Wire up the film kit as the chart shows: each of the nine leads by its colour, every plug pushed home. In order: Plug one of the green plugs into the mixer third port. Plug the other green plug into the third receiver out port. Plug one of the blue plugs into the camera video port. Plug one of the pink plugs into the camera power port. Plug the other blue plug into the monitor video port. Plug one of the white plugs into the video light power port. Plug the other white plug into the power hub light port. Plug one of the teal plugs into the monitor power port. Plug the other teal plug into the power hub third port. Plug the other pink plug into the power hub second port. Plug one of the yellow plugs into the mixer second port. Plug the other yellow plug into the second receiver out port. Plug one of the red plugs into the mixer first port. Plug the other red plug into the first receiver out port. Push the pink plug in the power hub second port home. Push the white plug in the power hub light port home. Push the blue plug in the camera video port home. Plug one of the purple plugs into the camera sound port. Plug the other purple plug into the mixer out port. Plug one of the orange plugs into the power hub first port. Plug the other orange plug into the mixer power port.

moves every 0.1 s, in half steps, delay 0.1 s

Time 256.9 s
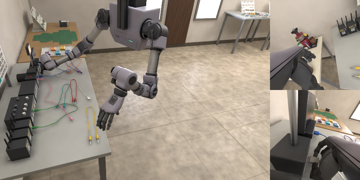C535 R307719614464593493487502599004t515532608i522559609m505545562r488543556l472541550e404655615 L475661416500600500566500575096t515512623i526394624m505394625r484394622l460398603e528663484

Rt503508496i499493496r500501499
R496498498t503509496i499492496
R495498499t503511495i499490494m500500501r500500501l500500501
R492498498t503513494i499488493
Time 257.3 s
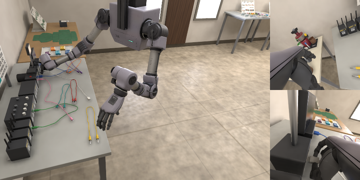C535 R307719614464593493487502599005t515532608i522559609m505546561r488544555l472541550e404655615 L475661416500600500566500575096t515512623i526394624m505394625r484394622l460398603e528663484

Rt504514493i499486492
R491496496t505516492i499485491
R491496496t505518491i499483489
R491496496
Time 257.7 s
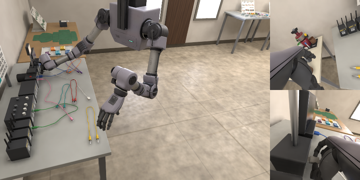C535 R307719614464593493487502599005t514532608i522559609m505546562r488544555l472541551e404655614 L475661416500600500566500575096t515512623i526394624m505394625r484394622l460398603e528663484

R488496495
R488496495
R488496495
R487496494
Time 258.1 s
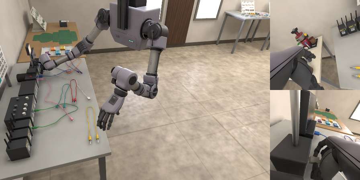C535 R306719614464593493487502599004t513533608i522559609m505546562r488544555l472541551e403655614 L475661416500600500566500575096t515512623i526394624m505394625r484394622l460398603e528663484

R486496492
R484496493
R483496491
R483496491
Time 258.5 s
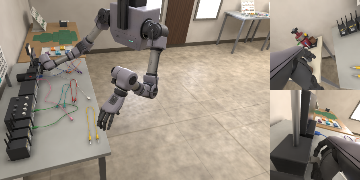C535 R306719614464593493487502599004t512533607i522559609m505546562r488544555l472541551e403655613 L475661416500600500566500575096t515512623i526394624m505394625r484394622l460398603e528663484

R495496499
R495496496
hold
Rt508517491
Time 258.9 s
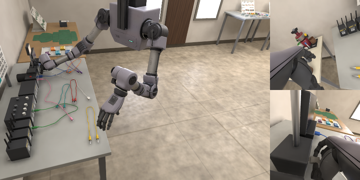C535 R306719614464593493487502599004t513533607i522559609m505546562r488544555l472541551e403655614 L475661416500600500566500575096t515512623i526394624m505394625r484394622l460398603e528663484

hold
hold
hold
R492496495
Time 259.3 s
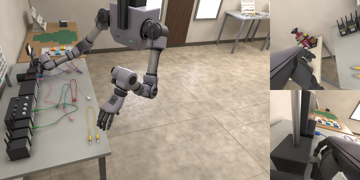C535 R306719614464593493487502599004t513533607i522559609m505546562r488544555l472541551e403655614 L475661416500600500566500575096t515512623i526394624m505394625r484394622l460398603e528663484

hold
R490494494
hold
R487494494
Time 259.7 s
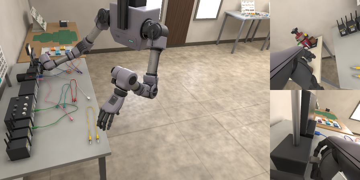C535 R306719613464593493487502599004t514533608i522559609m505546562r488544555l472541551e403655614 L475661416500600500566500575096t515512623i526394624m505394625r484394622l460398603e528663484

R487496494
R484496493
hold
R484494493
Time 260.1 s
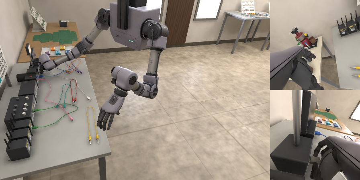C535 R306719613464593493487502599004t514533607i522559609m505546562r488544555l472541551e403655613 L475661416500600500566500575096t515512623i526394624m505394625r484394622l460398603e528663484

hold
R487494494
R486494492
R484494493
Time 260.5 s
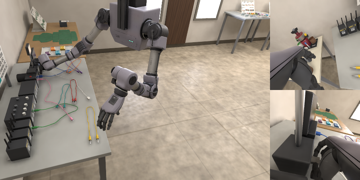C535 R305719613464593493487502599004t514533607i522559609m505546562r488544555l472541551e402655612 L475661416500600500566500575096t515512623i526394624m505394625r484394622l460398603e528663484

R483494491
hold
R482492492t508518491i499483490
R479492492
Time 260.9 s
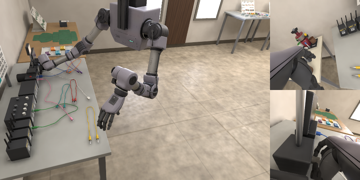C535 R305719613465593494488502599004t514533607i522559608m505546562r488544555l472541551e402654611 L476661416500600500566500575096t515512623i526394624m505394625r484394622l460398603e528663484

R494496497t504517492
R494494497
hold
hold
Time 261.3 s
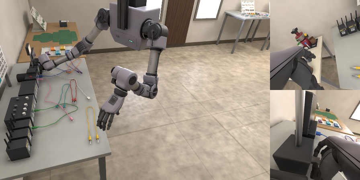C535 R305718613464593493487502599004t513533608i522559609m505546562r488544555l472541551e402655612 L475661416500600500566500575096t515512623i526394624m505394625r484394622l460398603e528663484

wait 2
R494494497
R496494498
R499494498
hold
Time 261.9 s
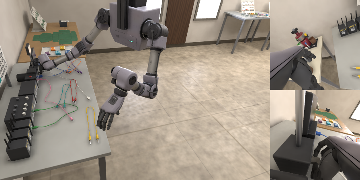C535 R305718613464593493487502599004t513533608i522559609m505546562r488544555l472541551e403655613 L475661416500600500566500575096t515512623i526394624m505394625r484394622l460398603e528664484

R502496499
R503496501
hold
hold
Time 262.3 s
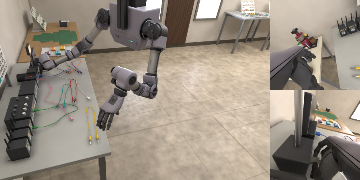C535 R305718613464593493487502599004t514533608i522559609m505546562r488544555l472541551e403655613 L475661416500600500566500575096t515512623i526394624m505394625r484394622l460398603e528663484

hold
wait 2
R500500500
hold
hold
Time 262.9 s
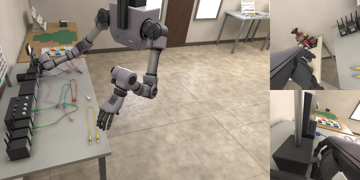C535 R305718613464593493487502599004t514533608i522559609m505546562r488544555l472541551e403655613 L475661416500600500566500575096t515512623i526394624m505394625r484394622l460398603e528663484

hold
Rt503511495i499489494
Rt501502499i500498499
Rt500499500i500501500
hold
Rt500499500
Rt500499500i500500499
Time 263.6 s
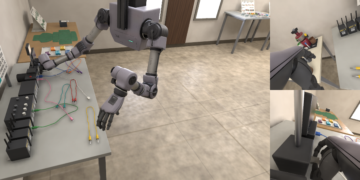C535 R305718613464593493487502599007t514531608i522561610m505546562r488544555l472541551e403655613 L475661416500600500566500575096t515512623i526394624m505394625r484394622l460398603e528663484

Rt500496500i500504499
Rt501492500i501508500m500499505r500498504l500498503
Rt502494500m500498507r500497506l501497505
Rt501498500i500503500m500498507r500497506l501498505
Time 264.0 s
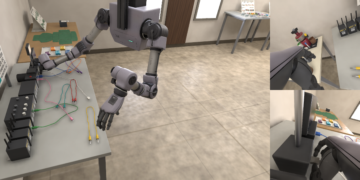C535 R305718613464593493487502599015t514525608i523566609m505545565r488542558l472539552e403655613 L475661416500600500566500575096t515512623i526394624m505394625r484394622l460398603e528663484

Rt501501500m500499506r500499506l500499505
Rm500500505r500499505l500500504
hold
hold
